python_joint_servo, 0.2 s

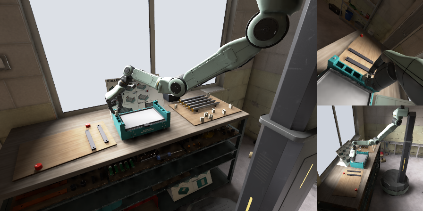R joints -32 45 55 31 -80 -59, 612 474 139, 0 0 -100, -2 100 0, 1, tips 19 41 149, 22 68 150, 8 53 77, -13 51 68. Torso joints 656. Base. Camera -350 574 633, 83 -34 -44, -38 -92 -1
arm.servo_j([-0.566, 0.783, 0.952, 0.549, -1.395, -1.025])
arm.gripper.move(0.001)
arm.move_thumb(0.019, 0.041, 0.149)
arm.move_index(0.022, 0.068, 0.150)
arm.move_middle(0.008, 0.053, 0.077)
arm.move_ring(-0.013, 0.051, 0.068)
torso.move(0.656)
base.move(0.000, 0.000, 0.000)

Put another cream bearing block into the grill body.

arm.servo_j([-0.566, 0.785, 0.946, 0.550, -1.396, -1.034])
arm.gripper.move(0.000)
arm.move_thumb(0.020, 0.051, 0.146)
arm.move_index(0.023, 0.061, 0.148)
arm.move_middle(0.008, 0.053, 0.076)
